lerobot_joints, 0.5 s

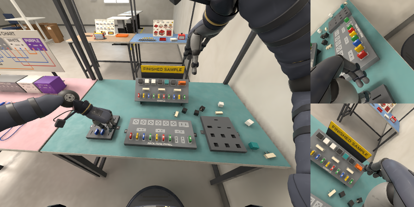R joints 104 33 -59 106 -104 112 -115, 494 -123 399, 0 0 -100, 100 0 0, 96, tips 15 -12 123, 21 106 124, 4 106 125, -13 107 122, -28 104 102. L joints 91 71 -104 110 121 -59 -68, 423 250 77, 0 0 -100, 6 100 0, 12, tips 15 -33 124, 24 -60 125, 6 -61 125, -10 -40 66, -22 -39 59. Torso joints 693. Base. Head 0 45. Camera 131 0 557, 71 0 -71, 0 -100 0
{"right_j1.pos": 103.9, "right_j2.pos": 33.5, "right_j3.pos": -59.0, "right_j4.pos": 106.5, "right_j5.pos": -104.4, "right_j6.pos": 111.7, "right_j7.pos": -115.0, "right_grip.pos": 100, "right_thumb_x.pos": 14.9, "right_thumb_y.pos": -12.0, "right_thumb_z.pos": 123.1, "right_index_x.pos": 21.1, "right_index_y.pos": 105.7, "right_index_z.pos": 124.2, "right_middle_x.pos": 3.9, "right_middle_y.pos": 106.2, "right_middle_z.pos": 125.3, "right_ring_x.pos": -12.5, "right_ring_y.pos": 106.7, "right_ring_z.pos": 121.6, "right_little_x.pos": -28.2, "right_little_y.pos": 104.4, "right_little_z.pos": 102.2, "left_j1.pos": 91.0, "left_j2.pos": 70.9, "left_j3.pos": -104.1, "left_j4.pos": 109.7, "left_j5.pos": 120.6, "left_j6.pos": -58.6, "left_j7.pos": -67.7, "left_grip.pos": 13, "left_thumb_x.pos": 14.7, "left_thumb_y.pos": -33.3, "left_thumb_z.pos": 124.1, "left_index_x.pos": 23.9, "left_index_y.pos": -60.3, "left_index_z.pos": 125.4, "left_middle_x.pos": 6.4, "left_middle_y.pos": -60.7, "left_middle_z.pos": 125.4, "left_ring_x.pos": -9.9, "left_ring_y.pos": -40.2, "left_ring_z.pos": 66.1, "left_little_x.pos": -21.6, "left_little_y.pos": -39.4, "left_little_z.pos": 59.4, "t1.pos": 693.0, "forward.pos": 0.0, "left.pos": 0.0, "turn_left.pos": 0.0, "pan.pos": 0.1, "tilt.pos": 45.0}

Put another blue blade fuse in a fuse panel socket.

{"right_j1.pos": 104.0, "right_j2.pos": 33.5, "right_j3.pos": -59.0, "right_j4.pos": 106.4, "right_j5.pos": -104.4, "right_j6.pos": 111.7, "right_j7.pos": -115.1, "right_grip.pos": 100, "right_thumb_x.pos": 14.9, "right_thumb_y.pos": -11.9, "right_thumb_z.pos": 123.1, "right_index_x.pos": 21.1, "right_index_y.pos": 105.6, "right_index_z.pos": 124.2, "right_middle_x.pos": 3.9, "right_middle_y.pos": 106.2, "right_middle_z.pos": 125.3, "right_ring_x.pos": -12.6, "right_ring_y.pos": 106.7, "right_ring_z.pos": 121.6, "right_little_x.pos": -28.2, "right_little_y.pos": 104.3, "right_little_z.pos": 102.2, "left_j1.pos": 88.6, "left_j2.pos": 73.9, "left_j3.pos": -103.0, "left_j4.pos": 104.4, "left_j5.pos": 122.8, "left_j6.pos": -62.4, "left_j7.pos": -75.9, "left_grip.pos": 13, "left_thumb_x.pos": 14.7, "left_thumb_y.pos": -33.1, "left_thumb_z.pos": 124.2, "left_index_x.pos": 23.8, "left_index_y.pos": -60.3, "left_index_z.pos": 125.4, "left_middle_x.pos": 6.4, "left_middle_y.pos": -60.8, "left_middle_z.pos": 125.3, "left_ring_x.pos": -9.9, "left_ring_y.pos": -40.2, "left_ring_z.pos": 66.2, "left_little_x.pos": -21.4, "left_little_y.pos": -39.5, "left_little_z.pos": 59.4, "t1.pos": 692.9, "forward.pos": 0.0, "left.pos": 0.0, "turn_left.pos": 0.0, "pan.pos": 0.1, "tilt.pos": 45.0}
